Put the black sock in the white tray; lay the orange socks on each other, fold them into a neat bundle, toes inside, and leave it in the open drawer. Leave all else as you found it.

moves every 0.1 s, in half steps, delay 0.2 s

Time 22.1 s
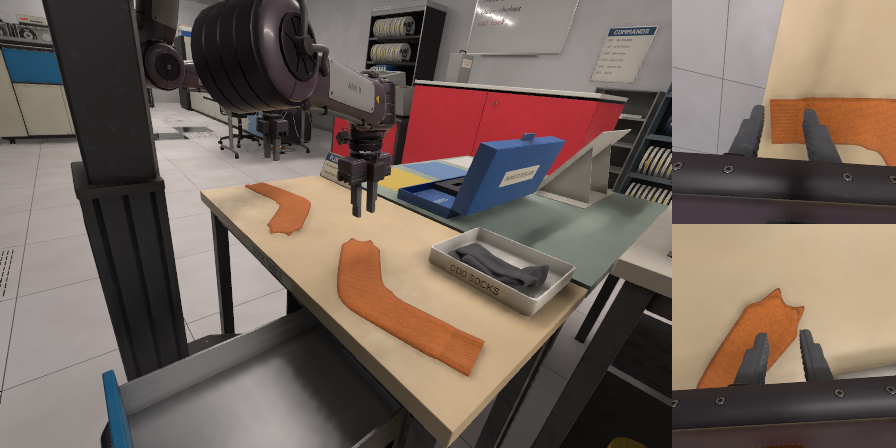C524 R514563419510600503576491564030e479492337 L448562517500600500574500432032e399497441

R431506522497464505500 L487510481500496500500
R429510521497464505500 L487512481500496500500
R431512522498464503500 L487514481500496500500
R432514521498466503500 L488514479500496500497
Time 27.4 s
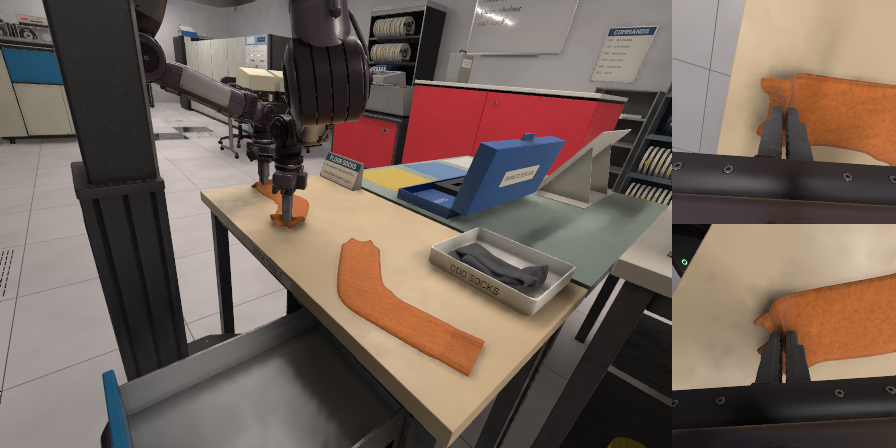C524 R473575437500600500510500599004e490497354 L446575504501600503577501437004e393493433

R505434486498524499500 L562432502514524490500
R495454482498530499500 L567452498513530492500
R488472479498532499500 L568470494511532491500
R485482480500534500500 L568480486510534492500
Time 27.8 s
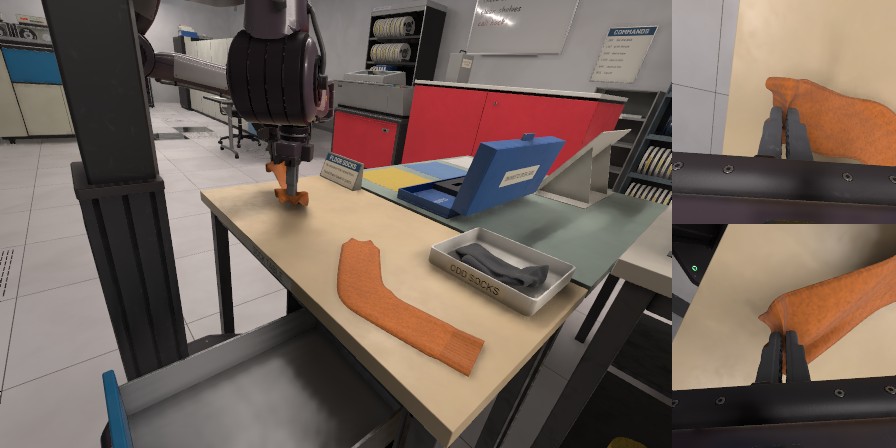C524 R475559435499600500525500597004e477497349 L458558505509599511568502426004e388493438

R482486480500534500500 L569484482509534494500
R480490483500534500500 L568490477508534496500
R480494486500536500500 L567492474508536496500
R480498486500536500500 L567496471507536497500
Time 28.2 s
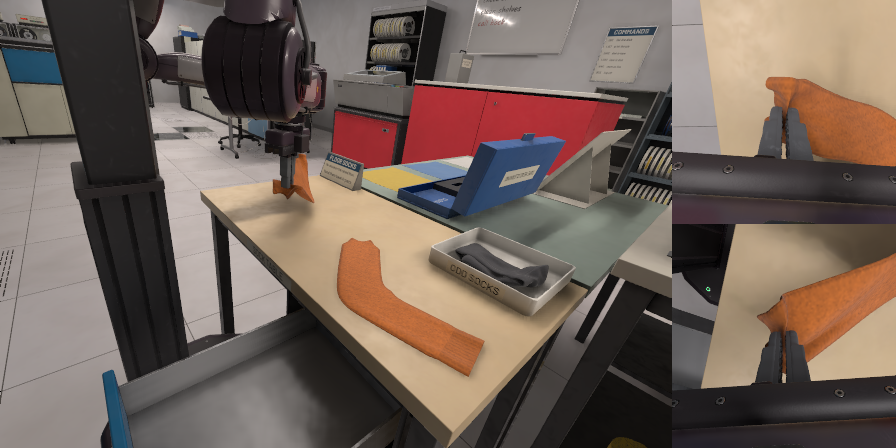C524 R472555431500600500549501587004e476495344 L473554503517597515547505412004e388495446

R480500486500534500500 L566498468507534497500
R481500489500534500500 L567498467507534497500
R481498492500536500500 L564498464507536500500
R482500495500536500500 L560498459507536500500
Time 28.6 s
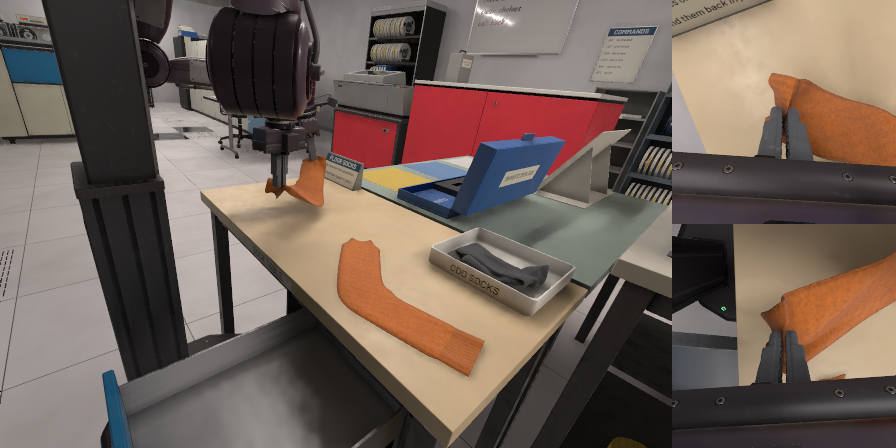C524 R468554429500600500571501571004e479494341 L488554496523596515522510403004e393497454

R481500496500536500500 L556498454506534499500
R481500496500536500500 L554498450504534501500
R481500499500534500500 L552498446506534502500
R482500502500534500500 L549498444506534502500
